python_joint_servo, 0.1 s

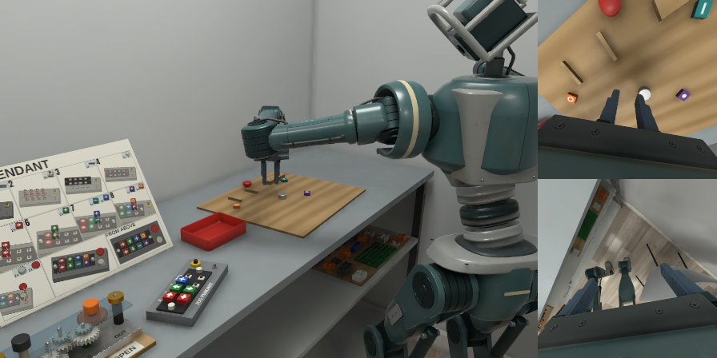R joints 74 52 -55 125 95 -114 71, 358 -212 205, 0 0 -100, 0 -100 0, 110. L joints 53 73 -55 95 -100 91 20, 433 441 70, 0 0 -100, 2 -100 0, 28. Torso joints 380. Base. Camera -919 695 549, 93 -17 -33, -18 -98 0
right.servo_j([1.296, 0.912, -0.965, 2.179, 1.653, -1.983, 1.232])
right.gripper.move(0.110)
left.servo_j([0.926, 1.266, -0.953, 1.655, -1.751, 1.582, 0.349])
left.gripper.move(0.028)
torso.move(0.380)
base.move(0.000, 0.000, 0.000)

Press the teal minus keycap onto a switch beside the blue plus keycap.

right.servo_j([1.297, 0.912, -0.964, 2.178, 1.655, -1.984, 1.232])
left.servo_j([1.027, 1.080, -0.983, 1.500, -1.823, 1.650, 0.390])
